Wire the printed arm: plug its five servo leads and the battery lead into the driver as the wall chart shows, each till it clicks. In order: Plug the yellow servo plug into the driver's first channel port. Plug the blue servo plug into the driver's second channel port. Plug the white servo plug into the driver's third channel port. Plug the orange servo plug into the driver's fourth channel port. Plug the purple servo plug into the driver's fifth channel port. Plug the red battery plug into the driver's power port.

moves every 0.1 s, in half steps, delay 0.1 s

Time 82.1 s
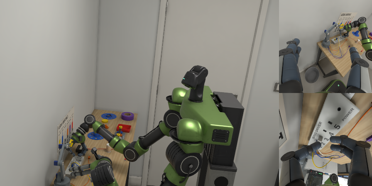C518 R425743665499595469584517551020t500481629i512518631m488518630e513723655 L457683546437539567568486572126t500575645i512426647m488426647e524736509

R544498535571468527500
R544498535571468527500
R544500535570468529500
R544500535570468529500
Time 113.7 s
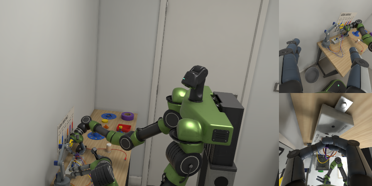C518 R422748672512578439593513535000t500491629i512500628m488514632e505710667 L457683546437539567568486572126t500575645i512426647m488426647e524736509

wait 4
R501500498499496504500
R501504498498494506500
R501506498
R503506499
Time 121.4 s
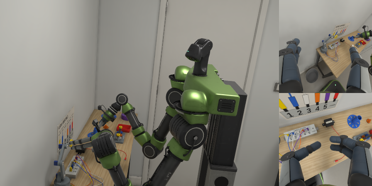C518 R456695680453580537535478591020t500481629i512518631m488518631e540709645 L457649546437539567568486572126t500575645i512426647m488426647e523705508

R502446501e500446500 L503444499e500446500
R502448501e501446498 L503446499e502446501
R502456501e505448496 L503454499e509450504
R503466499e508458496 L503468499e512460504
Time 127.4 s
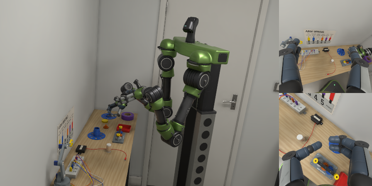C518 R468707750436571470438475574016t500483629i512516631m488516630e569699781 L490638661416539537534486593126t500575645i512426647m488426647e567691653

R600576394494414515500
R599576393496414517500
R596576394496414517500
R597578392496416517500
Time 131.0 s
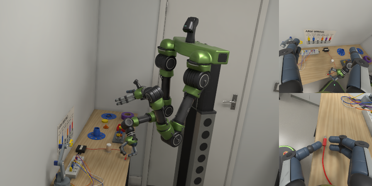C518 R501756697477559423408460497016t500483629i512516631m488516630e568699787 L490638661416539537534486593126t500575645i512426647m488426647e567691653

R501514496t500502500i500497500m500498500
R503506499t500505497i500496498m500496498
R502504501t500499501i500500501m500500501
R502504501t500499502
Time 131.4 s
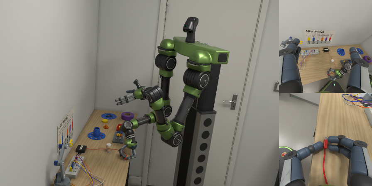C518 R501759695477559423408460497009t500487628i512513630m488513630e566699786 L490638661416539537534486593126t500575645i512426647m488426647e567691653

R500504500t500498502i500501501m500501501
Rt500502502i500496500m500496500
Rt500503501i500495500m500495500
Rt500503501i500495500m500495500
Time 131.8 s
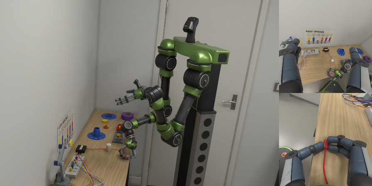C518 R501760695477559423408460497006t500489629i512511631m488512631e566699786 L490638661416539537534486593126t500575645i512426647m488426647e567691653

Rt500498501i500495500m500500501
R503506502t500502499i500498499m500498499
Rt500509494i500494496m500493497
Rt500515489i500490493m500488494
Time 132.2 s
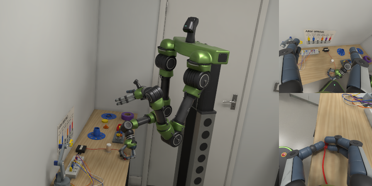C518 R500760695476559423409460497002t500490629i512506630m488511630e566699786 L490638661416539537534486593126t500575645i512426647m488426647e567691653

R503504502500500500500t500516488i500490493m500486492
Rt500514490i500492495m500484492
Rm500483491
Rt500513491
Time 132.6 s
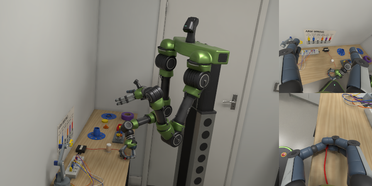C518 R501760695476559423409459497000t500493627i512500626m488512630e566699786 L490638661416539537534486593126t500575645i512426647m488426647e567691653

hold
hold
hold
hold
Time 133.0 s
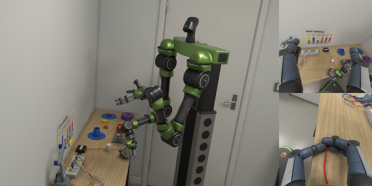C518 R501760695476559423409459497000t500494626i512500626m488512630e566699786 L490638661416539537534486593126t500575645i512426647m488426647e567691653

hold
Rt500512492m500482490
hold
hold
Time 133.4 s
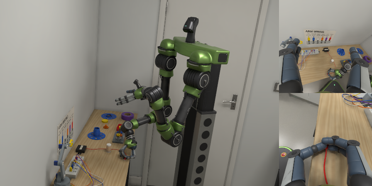C518 R500760695476559423409459497000t500494626i512500626m488512630e566699786 L490638661416539537534486593126t500575645i512426647m488426647e567691653

hold
hold
hold
R496478509497502505500
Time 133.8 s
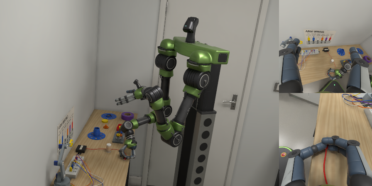C518 R500760695476559423409459497000t500494626i512500626m488512630e566699786 L490638661416539537534486593126t500575645i512426647m488426647e567691653

R490450518493508510500
R479406527488520514500t500510494i500495497m500483490
R469378537486534513500t500507497i500498499m500486492
R460360548483556503500t500503500i500501501m500489494
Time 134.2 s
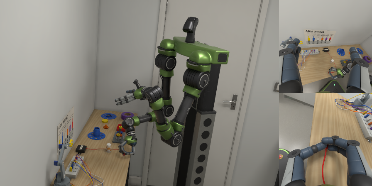C518 R498750698468554422411455505000t500494627i512500626m488511630e570698789 L490638661416539537534486593126t500575645i512426647m488426647e567691653

R451356556481574489500t500505498i500499500m500488493
R444360563475588476500t500507496i500498498m500487492
R440368565469594464500t500510494i500496497m500485491
R437374566459596457500t500511493i500495496m500484490
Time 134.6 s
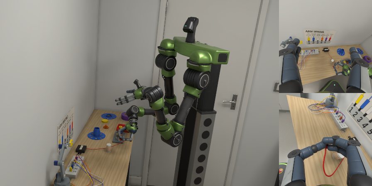C518 R489727707442550436419463545000t500493628i512501627m488511630e580696794 L490638661416539537534486593126t500575645i512426647m488426647e567691653

R434378564451592454500t500513491i500494496m500483489
R421390547444586451500i500493496m500482489
R405408521438578445500t500514491m500481488
R391448478437568437500
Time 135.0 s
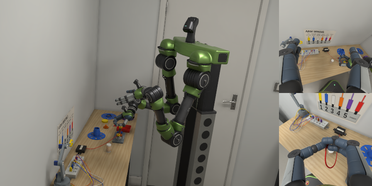C518 R476707717428554457449501586000t500493628i512500627m488512630e584695794 L490638661416539537534486593126t500575645i512426647m488426647e567691653

R386486440435556428500
R388516415435546421500
R392530406437542415500
R400538406440540412500
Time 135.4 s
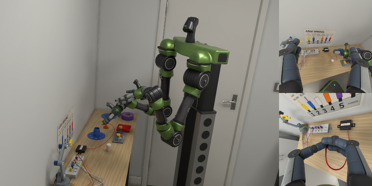C518 R457705708440568457490547588000t500493628i512500627m488512631e566699785 L490638661416539537534486593126t500575645i512426647m488426647e567691653

R405546409442538411500
R409558417443538410500
R412572427449538409500
R414594438457538407500
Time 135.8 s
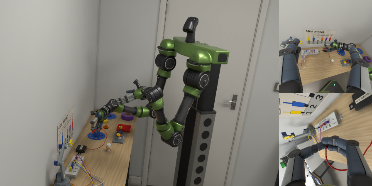C518 R441714692468576443538565565000t500493628i512500627m488512631e545698774 L490638661416539537534486593126t500575645i512426647m488426647e567691653

R418614446469536408500
R426626456485530419500
R433628463500522430500
R449612475512512445500
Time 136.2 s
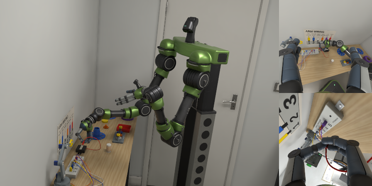C518 R428732683495575434578544544000t500493628i512500627m488512631e525692765 L490638661416539537534486593126t500575645i512426647m488426647e567691653

R463590487516506455500i500494495m500480486
R482558497513502470500
hold
hold
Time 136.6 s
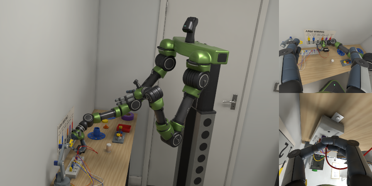C518 R422747680512578439588520543000t500493628i512499627m488512631e506679757 L490638661416539537534486593126t500575645i512426647m488426647e567691653

R503500502t500511494i500495497m500481488
R502498501502500501500t500507497i500498498m500484490
Rt500504499i500501500m500486492
hold
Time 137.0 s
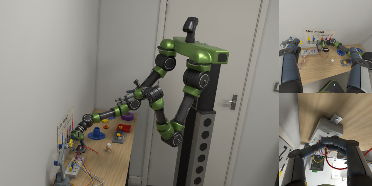C518 R422748680512579440588519543000t500493629i512500628m488512631e505678756 L490638661416539537534486593126t500575645i512426647m488426647e567691653

Ri500500499
hold
hold
hold
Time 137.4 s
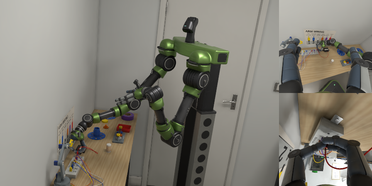C518 R422748680512579440588519543000t500493629i512501628m488511631e504678756 L490638661416539537534486593126t500575645i512426647m488426647e567691653

hold
hold
hold
hold
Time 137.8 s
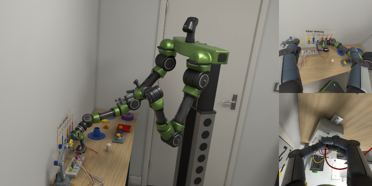C518 R422748680512579440588519543000t500492629i512501628m488511631e505678756 L490638661416539537534486593126t500575645i512426647m488426647e567691653

R503496502
hold
hold
hold
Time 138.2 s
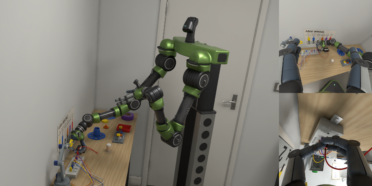C518 R422748680512579440588519543000t500492630i512501628m488511631e505678756 L490638661416539537534486593126t500575645i512426647m488426647e567691653

R504500505497500501500
R504502508496502499500
R504504508496502499500
R504506505
R502506504
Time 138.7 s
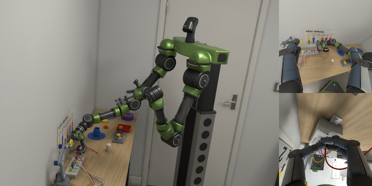C518 R422748681512578439589519542000t500492630i512501628m488511631e505678757 L490638661416539537534486593126t500575645i512426647m488426647e567691653

R502506501
R502506501
R502508501
R502508501
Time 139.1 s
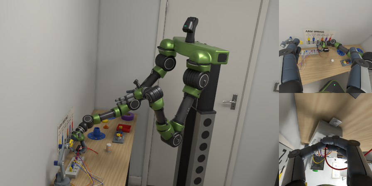C518 R422750681512578439589520542000t500492630i512501628m488511631e504678756 L490638661416539537534486593126t500575645i512426647m488426647e567691653

R503510502
R504510501t500506497i500498499m500486491
R504512501t500508496i500497498m500485490
R504514501t500510494i500496497m500484488
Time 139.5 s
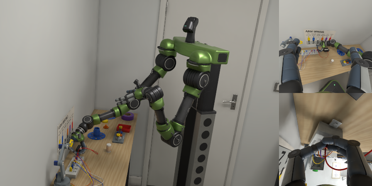C518 R422751681512578438589520542000t500492630i512501628m488511631e503677756 L490638661416539537534486593126t500575645i512426647m488426647e567691653

R504516501t500512493i500495497m500483488
R504518501t500513492i500494496m500481487
R504516501t500514491i500493495m500480486
R506514502
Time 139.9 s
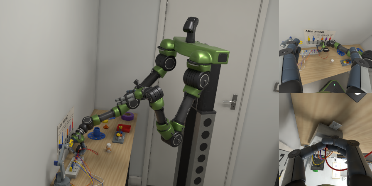C518 R422752681512578438589520542000t500493629i512500627m488512631e502675755 L490638661416539537534486593126t500575645i512426647m488426647e567691653

hold
hold
hold
R505506503
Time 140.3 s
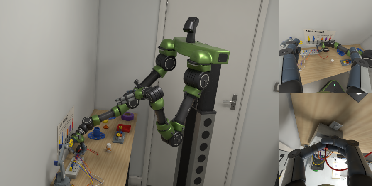C518 R422752681512578438589520542000t500493628i512499627m488512631e501675755 L491638661416539537534486593126t500575645i512426647m488426647e567691653

R505498503t500510494i500495497m500484490
Rt500504498i500498499m500494497
R506496502t500499500i500501500m500501500
Rt500498500i500502500m500502500
